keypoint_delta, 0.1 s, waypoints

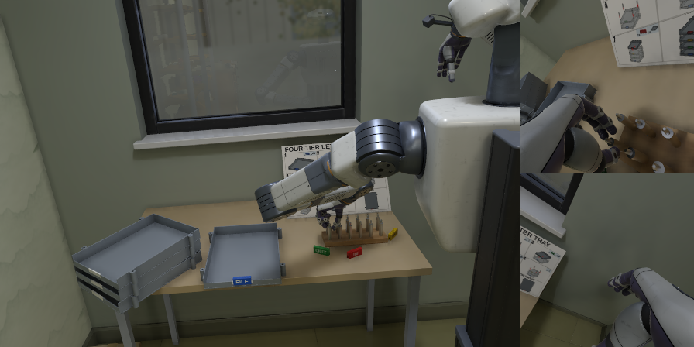R 573 208 1275, 0 100 0, 15 0 99, 96, tips 15 -12 123, 21 106 124, 4 106 125, -13 107 122, -28 104 102. L 192 685 1224, -4 100 4, 78 5 -63, 16, tips 15 -31 125, 23 -62 126, 6 -62 125, -10 -40 66, -22 -39 59. Base. Camera 761, -3 36 93, 100 8 0

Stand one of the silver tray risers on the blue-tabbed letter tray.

R500501500 L500514500493500505507500495t500495500i500506500m500505500r499500500l500500499 B500500500
